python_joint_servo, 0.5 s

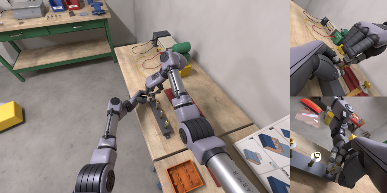R joints 61 2 52 40 -106 -73, 660 -185 897, 0 0 -100, 8 100 0, 2, tips 16 33 108, 22 56 109, 5 43 73, -11 40 65, -27 38 58. L joints 51 -19 34 71 -51 -3, 660 -185 870, -24 -96 -16, -97 25 0, 3, tips 15 -38 124, 21 -55 124, 5 -56 124, -12 -43 55, -28 -40 51. Torso joints 350. Base. Head -16 52. Camera 233 -21 1457, 60 -17 -78, -27 -96 0
right.servo_j([1.072, 0.032, 0.903, 0.695, -1.857, -1.271])
right.gripper.move(0.002)
right.move_thumb(0.016, 0.033, 0.108)
right.move_index(0.022, 0.056, 0.109)
right.move_middle(0.005, 0.043, 0.073)
right.move_ring(-0.011, 0.040, 0.065)
right.move_little(-0.027, 0.038, 0.058)
left.servo_j([0.895, -0.333, 0.599, 1.242, -0.893, -0.058])
left.gripper.move(0.003)
left.move_thumb(0.015, -0.038, 0.124)
left.move_index(0.021, -0.055, 0.124)
left.move_middle(0.005, -0.056, 0.124)
left.move_ring(-0.012, -0.043, 0.055)
left.move_little(-0.028, -0.040, 0.051)
torso.move(0.350)
base.move(0.000, 0.000, 0.000)
head.move(-0.273, 0.902)

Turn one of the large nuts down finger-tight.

right.servo_j([0.798, -0.039, 1.401, 0.363, -1.669, -0.542])
right.gripper.move(0.000)
right.move_thumb(0.016, 0.040, 0.105)
right.move_index(0.021, 0.049, 0.105)
right.move_middle(0.005, 0.043, 0.067)
right.move_ring(-0.011, 0.041, 0.059)
right.move_little(-0.027, 0.038, 0.054)
left.servo_j([0.887, -0.332, 0.614, 1.231, -0.899, -0.045])
left.gripper.move(0.000)
left.move_thumb(0.021, -0.071, 0.108)
left.move_index(0.020, -0.040, 0.117)
left.move_middle(0.005, -0.037, 0.113)
left.move_ring(-0.012, -0.043, 0.056)
